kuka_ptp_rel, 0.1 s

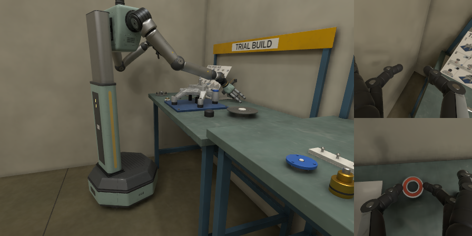R joints 31 22 2 46 -7 -36 112, 741 -535 800, 63 -28 -73, -38 -92 2, 37, tips 0 -29 144, 23 87 140, 0 26 146, -23 92 138. L joints 17 23 -18 130 -18 -85 140, 612 191 1120, 85 6 -53, 7 -100 1, 39, tips 0 29 145, 23 -103 129, 0 -28 147, -23 -102 129. Torso joints 815. Base. Camera -649 -1424 1088, 63 73 -28, 76 -65 1

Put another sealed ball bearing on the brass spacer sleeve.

R: PTP_REL {A1 -0.73, A2 0.14, A3 0.66, A4 2.73, A5 -0.54, A6 -2.05, A7 0.22}
R: GRIP(22.9)
R: SET_index({index_x 0.0, index_y -1.9, index_z 0.9})
R: SET_ring({ring_x 0.0, ring_y -1.2, ring_z 0.4})
L: PTP_REL {A1 -0.04, A2 0.00, A3 0.02, A4 0.06, A5 0.00, A6 -0.02, A7 -0.01}
L: GRIP(39.2)
